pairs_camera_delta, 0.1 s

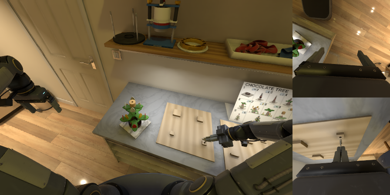R 380 253 693, -54 45 71, -33 67 -67, 3. L -474 59 536, 0 70 71, -100 2 -2, 110. Base. Camera 1609, 0 -70 -71

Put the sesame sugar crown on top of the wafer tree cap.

R: position x=+0 y=-1 z=-1 rotation rx=+0.1 ry=+0.1 rz=+0.0 grip=+2 | L: position x=+0 y=-1 z=-2 rotation rx=+0.0 ry=+0.0 rz=+0.0 | base forward=+0 left=+0 turn_left=+0.0
